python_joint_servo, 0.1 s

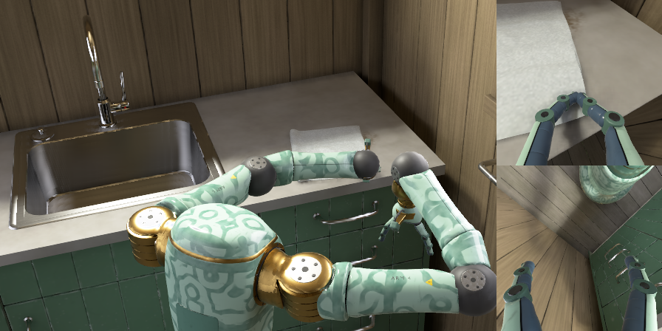R joints 110 76 -74 125 109 -111 -37, 302 -258 986, 0 0 -100, 0 100 0, 83, tips 0 -50 96, 0 49 97. L joints 102 -12 -104 41 -131 68 -7, 627 -51 921, 78 24 -58, 29 -96 0, 0, tips 0 1 97, 0 -4 98. Torso joints 273. Camera -764 -604 1856, 71 47 -52, 51 -86 -7
right.servo_j([1.926, 1.333, -1.293, 2.188, 1.911, -1.934, -0.645])
right.gripper.move(0.083)
right.move_thumb(0.000, -0.050, 0.096)
right.move_index(0.000, 0.049, 0.097)
left.servo_j([1.773, -0.203, -1.820, 0.716, -2.283, 1.191, -0.124])
left.gripper.move(0.000)
left.move_thumb(0.000, 0.001, 0.097)
left.move_index(0.000, -0.004, 0.098)
torso.move(0.273)

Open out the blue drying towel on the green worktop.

left.servo_j([1.800, -0.174, -1.811, 0.768, -2.273, 1.216, -0.120])
left.move_thumb(0.000, -0.013, 0.089)
left.move_index(0.000, 0.018, 0.085)
